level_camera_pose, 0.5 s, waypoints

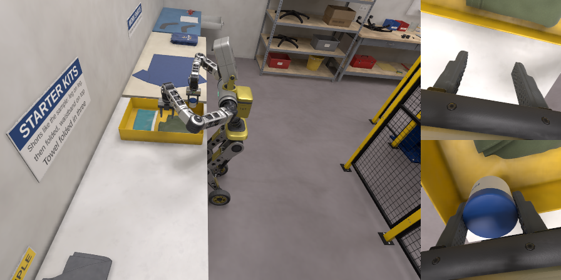R -26 1066 1554, 1 100 1, -100 1 -1, 57. L -181 947 1200, -5 100 0, 100 5 1, 60. Base. Camera 2010, 7 68 73, 99 -11 0
R493767639501600501400501499057 L455737550495600500600505501060 B500500500

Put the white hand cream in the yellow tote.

R495779639499600501400499499051
